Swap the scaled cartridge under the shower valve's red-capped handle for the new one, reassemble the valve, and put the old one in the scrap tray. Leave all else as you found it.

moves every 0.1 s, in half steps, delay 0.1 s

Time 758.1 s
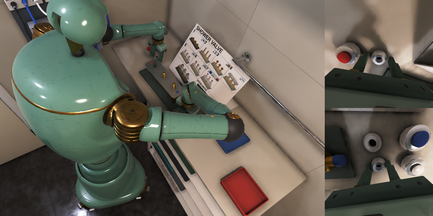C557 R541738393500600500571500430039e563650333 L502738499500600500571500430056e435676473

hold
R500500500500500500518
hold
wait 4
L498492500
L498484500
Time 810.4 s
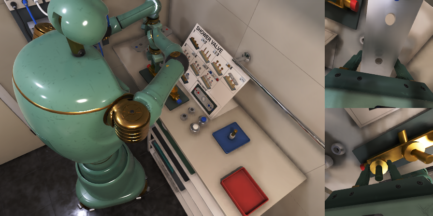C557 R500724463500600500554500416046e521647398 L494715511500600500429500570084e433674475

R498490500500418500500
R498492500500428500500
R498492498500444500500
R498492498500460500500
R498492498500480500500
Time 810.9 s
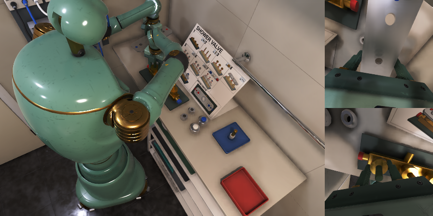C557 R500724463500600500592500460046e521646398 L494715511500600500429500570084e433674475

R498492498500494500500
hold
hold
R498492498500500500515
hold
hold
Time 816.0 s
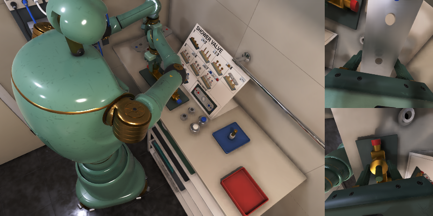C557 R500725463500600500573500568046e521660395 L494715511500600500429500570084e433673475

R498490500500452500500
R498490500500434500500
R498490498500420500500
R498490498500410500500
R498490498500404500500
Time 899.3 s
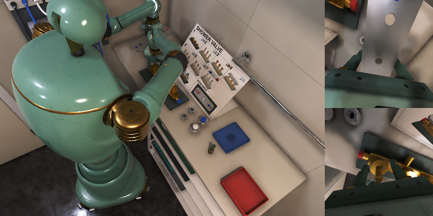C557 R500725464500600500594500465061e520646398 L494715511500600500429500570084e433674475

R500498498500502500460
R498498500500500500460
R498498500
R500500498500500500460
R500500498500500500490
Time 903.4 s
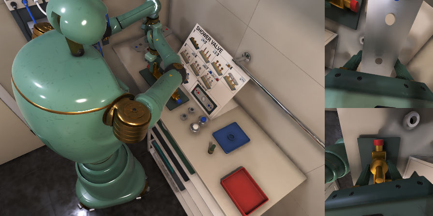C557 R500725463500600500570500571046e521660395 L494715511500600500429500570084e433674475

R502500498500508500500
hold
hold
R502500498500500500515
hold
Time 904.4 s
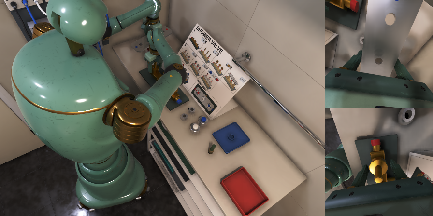C557 R500725463500600500575500566061e521660395 L494715511500600500429500570084e433674475

R498498498500464500500
R500496500500452500500
R500498500500436500500
R498500498500422500500e500496500
R498498498500410500500
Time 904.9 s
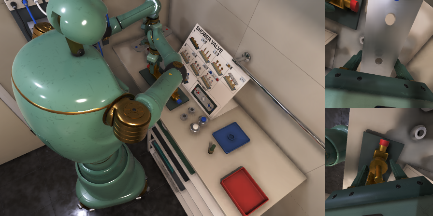C557 R500725463499600500528501596061e521658395 L494715511500600500429500570084e433674475

R500498498502402500500
R500498500502402500500
R498500500500402500500
R498498500500400500500
R500498500500400500500
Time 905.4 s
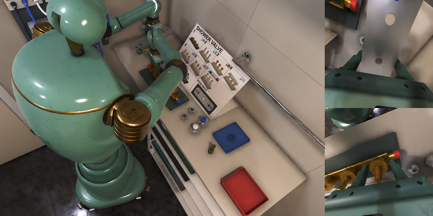C557 R500725464500600500437500578061e521655396 L494715511500600500429500570084e433674475

R500500498500402500500
R500500498500402500500
R500498498500402500500
R500498500500402500500
R500498500500402500500
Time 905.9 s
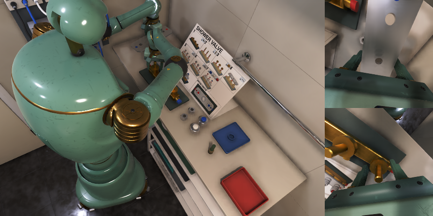C557 R500725463500600499400500504061e521652397 L494715511500600500429500570084e433674475

R500498498500402500500
R498498498500402500500
R498500498500400500500
R500498500500400502500
R500498500500402500500
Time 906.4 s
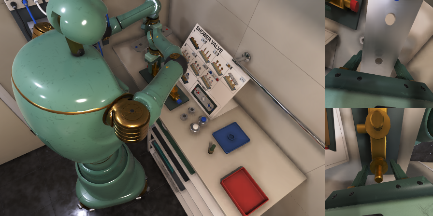C557 R500725464500600500448500415061e521649397 L494715511500600500429500570084e433674475

R500498498500402500500e500500500
R500500498500402500500
R500500498500402500500
R498498500500400500500
R498498500500400500500
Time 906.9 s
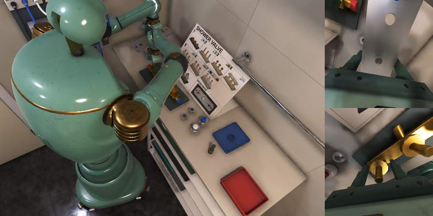C557 R500726463501600500530500405061e521648397 L494715511500600500429500570084e433673475

R500498498500406500500
R500498498500416500500
R500498500500428500500
R498498500498446500500
R498498498498468500500
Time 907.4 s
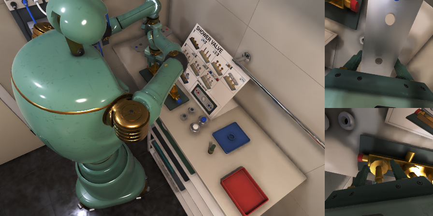C557 R500725464500600500591500459061e520647398 L494715511500600500429500570084e433674475

R500498498500486500500
hold
hold
hold
R498500498500502500460
R500500498500500500460
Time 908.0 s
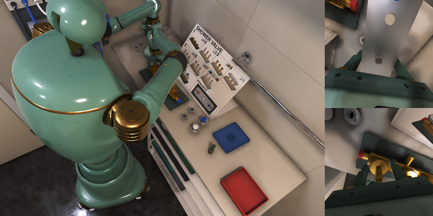C557 R500725464500600500594500465061e520646398 L494715511500600500429500570084e433674475

R500498500500500500460
R500498500500500500490
R500500500500504500490
R500502500500512500490
R500502500500522500500
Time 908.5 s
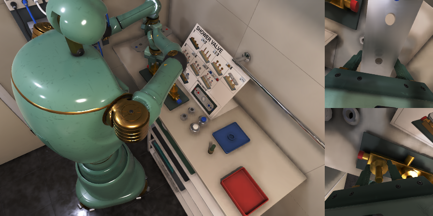C557 R500725463500600500592500461046e520647398 L494715511500600500429500570084e433673475

R498502500500532500500
R498502500500546500500
R498502500500564500500
R500502500500578500500
R500502500500588500500
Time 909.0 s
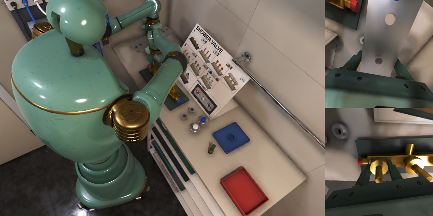C557 R500725463500600500561500421046e520647398 L494715511500600500429500570084e433674475

R498502500500596498500
R498502500500598498500e502512498
R498502500500598500500
R498502500500598500500
R498502500500598500500
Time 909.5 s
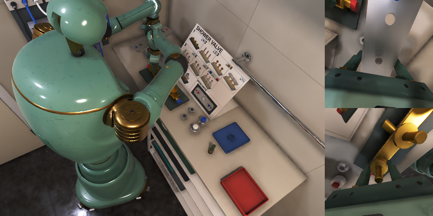C557 R500726463500600500473500404046e521649397 L494715511500600501429499570084e433674475

R498502500500596500500
R498500500500596500500
R498500502500598500500
R498500502500598500500
R500500502500598500500
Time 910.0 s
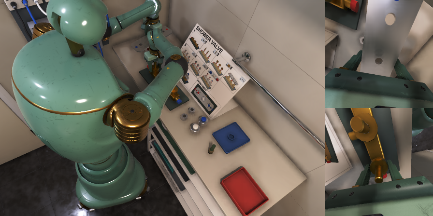C557 R500726463500600500411500455046e521651397 L494715511500600500429499570084e433674475

R500500502500598500500
R500500502500598500500
R500500502500594500500e498516496
R500500502500586500500
R500500502500572500500
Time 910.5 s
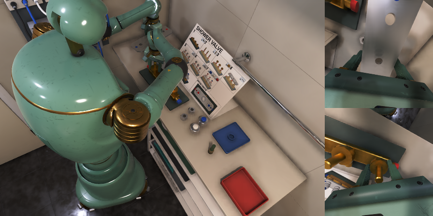C557 R500726463500600500413500550046e521654396 L494715511500600500429500570084e433673475

R500500502500554500500
R502500502500534500500
hold
hold
hold
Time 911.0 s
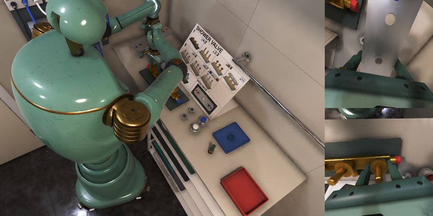C557 R500726463499600500430500571046e521655396 L494715511500600500429500570084e433674475

R502500502500514498500
R502500502500528498500
R502500502500532500500
R502500502500530498500
R502500502500520498500
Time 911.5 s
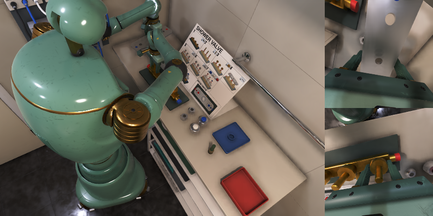C557 R500726463499600500444500583046e521655396 L494715511500600500429500570084e433674475

hold
hold
R502500500500514500500
R502500500500528500500
R502498502500532498500
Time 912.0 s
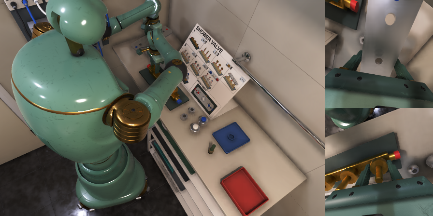C557 R500726463499600500456500590046e521656396 L494715511500600500429500570084e433674475

R502498502500530498500
R502498502500518498500
hold
hold
R502498502500516498500
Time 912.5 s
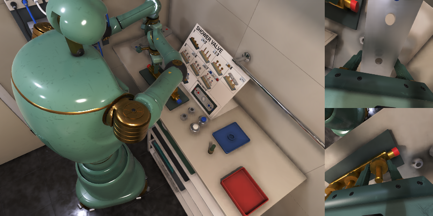C557 R500726463499600500471500596046e521656396 L494715511500600500429500570084e433674475

R502498502500528500500
R502498502500532500500
R502498502500530500500
R502498502500520498500
hold
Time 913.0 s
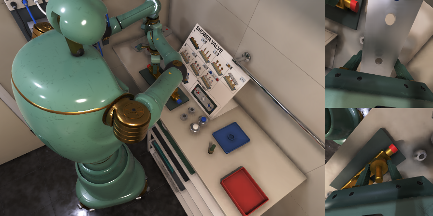C557 R500726463500600500495500600046e521657395 L494715511500600500429500570084e433674475

hold
R502498500500514500500
R502500500500528500500
R502500500500532500500
R502500500500530500500
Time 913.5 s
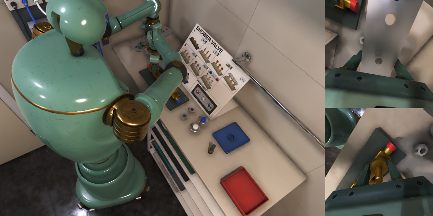C557 R500726463500600500508500600046e521657395 L494715511500600500429500570084e433674475

R500500500500520500500
hold
hold
R502500500500516500500
R502500500500530500500
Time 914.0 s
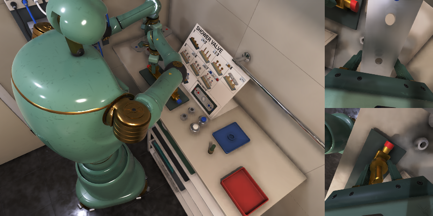C557 R500726463500600500521500598046e521658395 L494715511500600500429500570084e433674475

R502500500500534500500
R502500500500530500500
R502500500500520500500
hold
hold
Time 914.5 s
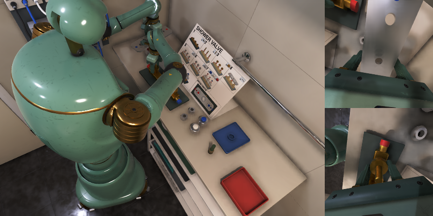C557 R500726463499600500543500590046e521659395 L494715511500600500429500570084e433674475

R502500500500516500500
R500500500500528500500
R500500500500532498500
R500500500500532498500
R500500500500520500500
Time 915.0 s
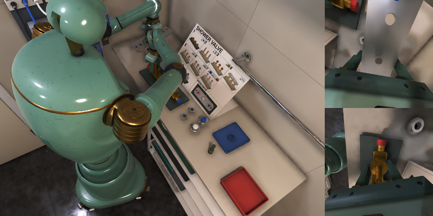C557 R500726463500600500561500579046e521659395 L494715511500600500429500570084e433674475

R500500500500508500500
hold
hold
R500500500500516500500
R500500500500528500500
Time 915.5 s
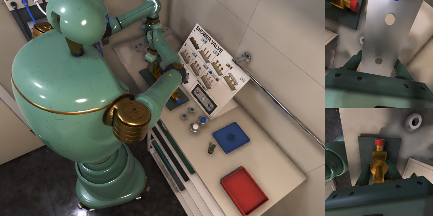C557 R500726463500600500567500575046e521660395 L494715511500600500429500570084e433674475

R500500500500532500500
R500500500500532500500
R500500500500522500500
hold
hold
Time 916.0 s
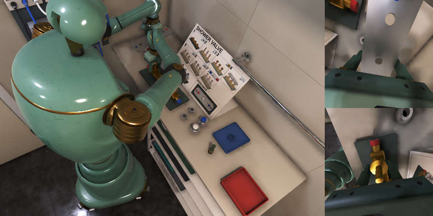C557 R500726463500600500580500560046e520660395 L494715511500600500429500570084e433674475

R500500500500516500500
R500500500500528500500
R500500500500532500500
R500500500500532500500
R500500500500522500500
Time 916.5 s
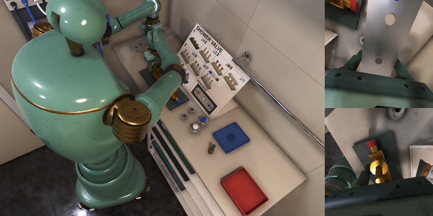C557 R500726463500600500590500544046e520661395 L494715511500600500429500570084e433674475

hold
hold
R500500500500516500500e498510498
R500500500500530500500
R500500498500536500500
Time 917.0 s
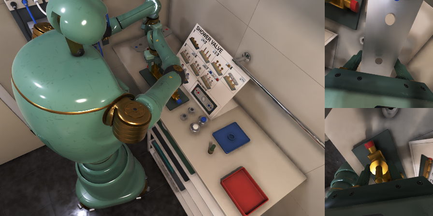C557 R500726463500600500595500530046e520662394 L494715511500600500429500570084e433674475

R500500498500534500500
R500500498500522500500
hold
hold
R500500498500504500515
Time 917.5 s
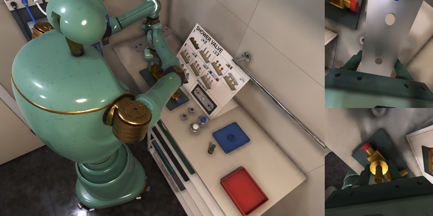C557 R500726463500600500599500516046e520663394 L494715511500600500429500570084e433674475

hold
hold
hold
hold
hold
R498492500500492500500
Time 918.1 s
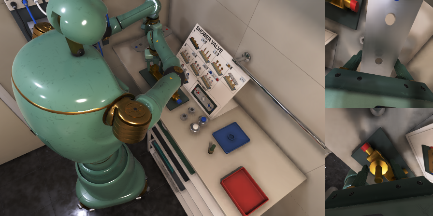C557 R500726463500600500599500514061e520663394 L494715511500600500429500570084e433674475

R498486500500482500500
R498484500500474500500
R500484498500466500500
R500482498500462500500
R498480500500462500500
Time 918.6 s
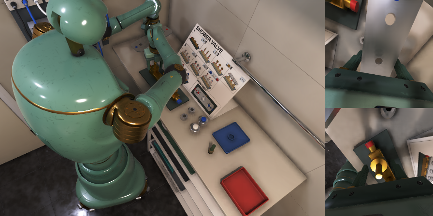C557 R500722463500600500593500537061e521661394 L494715511500600500429500570084e433674475

R498480500500464500500
R498478500500464500500
R500480498500462500500
R500480498500462500500
R500480498500464500500
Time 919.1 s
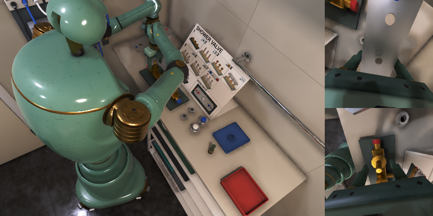C557 R500717463500600500573500568061e522656395 L494715511500600500429500570084e433674475

R500478498500464500500
R500478500500464500500
R500478500500462500500
R498476500500462500500
R500476498500464500500
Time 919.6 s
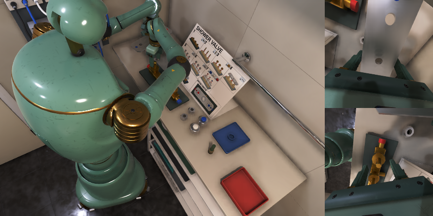C557 R500711464500600500541500591061e524650396 L494715511500600500429500570084e433674475

R502474492500464500500
R505474486500464500500
R509478482500464500500
R513484477500462500500
R513490475500462500500
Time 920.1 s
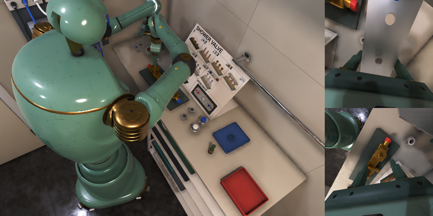C557 R502705460500600500510500600061e528646394 L494715511500600500429500570084e433674475

R515496471500464500503
R515498471500464500500
R515500471500464500496
R515500471498464500500
R515500469498462500500
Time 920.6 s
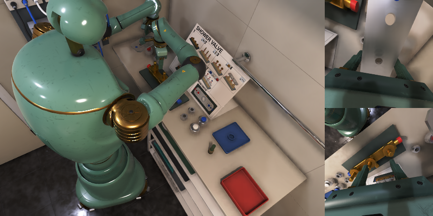C557 R506705453500600500474500597060e536643388 L494715511500600500429500570084e433674475

R515500469500462500500
R517500471500464500500
R517500471500464500500
R517500471500464500500
R517500471500464500500
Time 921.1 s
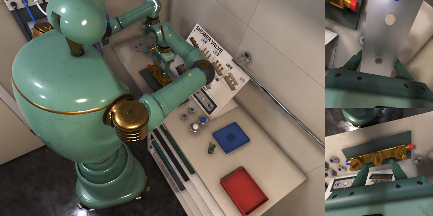C557 R511705445500600500441500581060e543641381 L494715511500600500429500570084e433674475

R517500469498462500500
R517500469498462500500e519498475
R515500471500464500500
R515500471500464500500
R517500471500462500500
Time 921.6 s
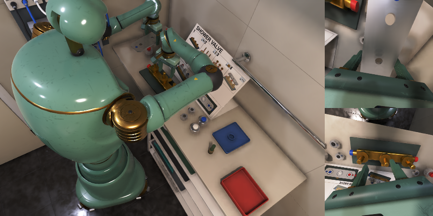C557 R515705437500600500416500555060e548640374 L494715511500600500429500570084e433673475

R517500473500462500500
R515500471500464500500
R515498469500464500500
R515498469498464500500
R515500469498464500500
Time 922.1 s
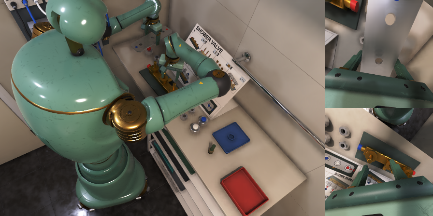C557 R520705429500600500402500521060e553637367 L494715511500600500429500570084e433673475

R515500471500462500500
R517498469500462500500
R515500469500464500500
R515500471500464500500
R515500471500464500500
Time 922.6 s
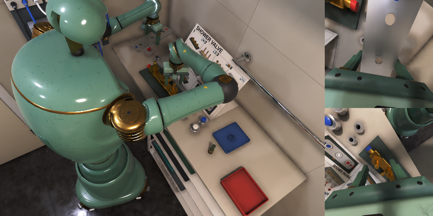C557 R524706421500600500401500485060e557635359 L494715511500600500429500570084e433673475

R515500471500464500500
R515500471500462500500
R517500471498462500500
R517502469498464500503
R515500469500464500500
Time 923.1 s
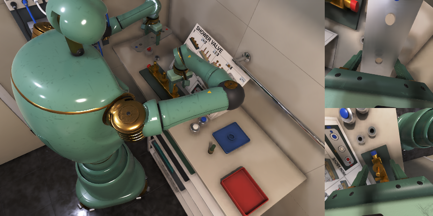C557 R529706413500600500413500450060e560632351 L494715511500600500429500570084e433673475

R515498469500464500496
R515498469500464500500
R515500469500464500500
R515500471500462500500
R515498471500462500500
